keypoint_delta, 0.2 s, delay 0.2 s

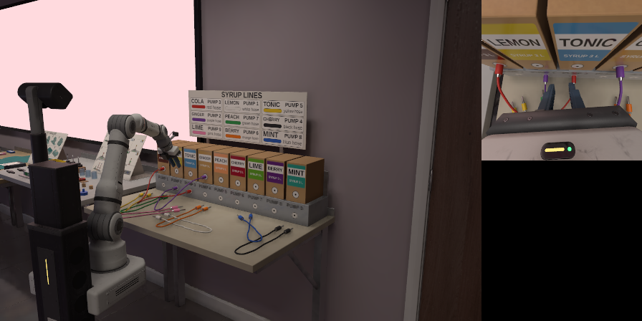R -347 447 2106, 28 84 46, 85 1 -53, 27. Base. Camera 639, 0 20 98, 100 0 0

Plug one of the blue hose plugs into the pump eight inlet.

R597510405488499505493498514 B500500500
